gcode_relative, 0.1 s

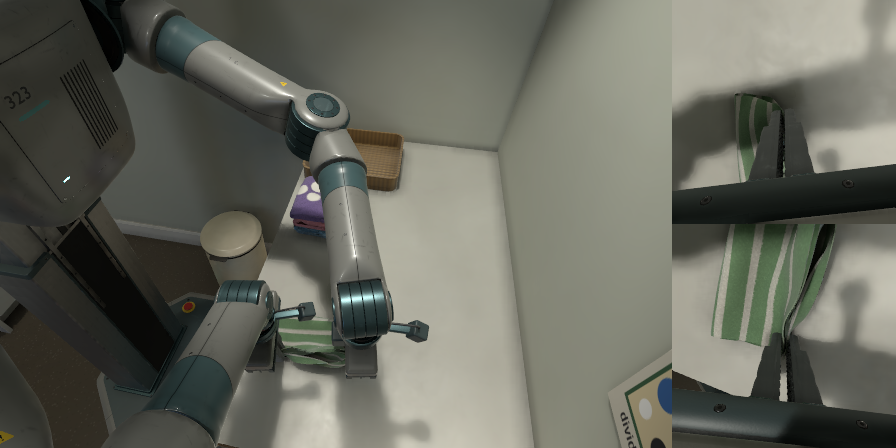R 437 -123 21, 3 16 -99, 19 -97 -15, 7. L 598 -112 63, -2 19 -98, 19 -96 -19, 4. Base. Camera 623 -424 772, -14 66 -74, 98 19 -1

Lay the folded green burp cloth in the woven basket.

T1 G91 G1 X-0.3 Y1.1 Z5.5 A0.0 B0.0 C0.0 S4.2
T2 G91 G1 X-0.7 Y0.9 Z2.0 A-0.4 B-0.1 C0.1 S1.0
